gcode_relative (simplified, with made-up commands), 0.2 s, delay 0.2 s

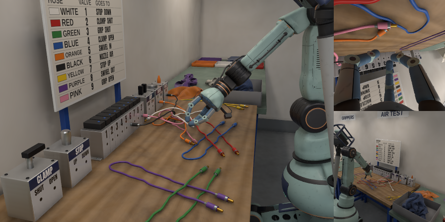R 399 181 90, 60 48 -64, -7 83 55, 21, tips 0 -34 147, 10 6 147, -9 5 147. Base. Camera 179 1203 461, 28 -91 -30, -96 -29 -1

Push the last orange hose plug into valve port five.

G91 G1 X-1.9 Y-0.7 Z-1.6 A-7.3 B-4.4 C16.4 S20.8
